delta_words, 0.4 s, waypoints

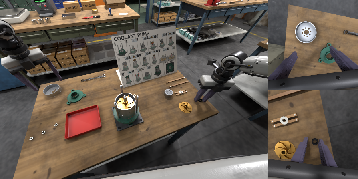R 381 490 331, 0 100 0, 100 0 -6, 35. L -452 392 367, 0 100 1, 77 0 64, 106. Base. Head -7 50. Camera 508, 0 77 64, 100 0 0

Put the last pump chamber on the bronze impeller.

R left 3 away 2 tipleft 1 L left 50 down 36 away 30 tipnear 1 open 10 B500500500
